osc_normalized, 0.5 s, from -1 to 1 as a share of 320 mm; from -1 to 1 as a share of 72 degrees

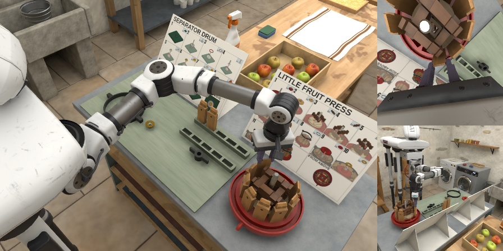R 715 -299 166, 0 -1 -100, -79 61 -1, 29. Base. Camera 157 -489 931, 48 45 -75, 70 -71 2

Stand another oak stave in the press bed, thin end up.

[0.000, 0.000, -0.032, 0.000, 0.000, 0.000, 1.00, 0.000, 0.000, 0.000]
